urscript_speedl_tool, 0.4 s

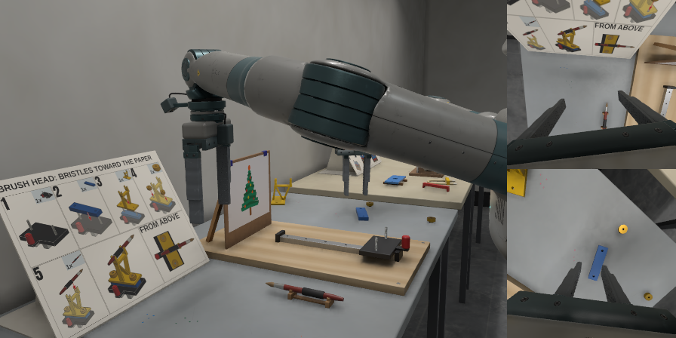R 314 335 1426, -1 100 1, 100 1 1, 48. L -86 226 861, 0 100 0, 29 0 96, 128. Base. Camera 1214, 0 18 98, 100 3 0

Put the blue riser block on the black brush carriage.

speedl(in_tool([0.000, 0.013, 0.004, 0.01, 0.00, 0.08]), a=5) # right
rq_move(159) # right
speedl(in_tool([0.000, 0.000, 0.000, 0.00, 0.00, 0.00]), a=5) # left
rq_move(0) # left
set_base([0.000, 0.000, 0.000])
